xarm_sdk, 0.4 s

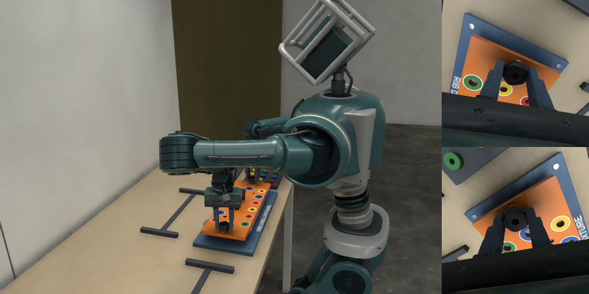R 369 -211 82, 0 0 -100, -98 20 0, 32. L 322 152 81, 0 0 -100, 95 33 0, 33. Base. Camera -129 1049 699, 42 -84 -34, -90 -44 -4
right.set_servo_cartesian([369.0, -210.9, 81.8, 180.0, 0.2, -101.3])
right.set_gripper_position(245)
left.set_servo_cartesian([322.2, 152.3, 81.4, -179.9, -0.3, 109.0])
left.set_gripper_position(256)
base.move(0.0, 0.0, 0.0)

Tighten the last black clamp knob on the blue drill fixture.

right.set_servo_cartesian([370.1, -211.0, 81.9, 180.0, 0.2, -101.4])
right.set_gripper_position(353)
left.set_servo_cartesian([324.0, 150.2, 81.4, -180.4, -0.1, 109.4])
left.set_gripper_position(372)
base.move(0.2, 0.0, 0.0)
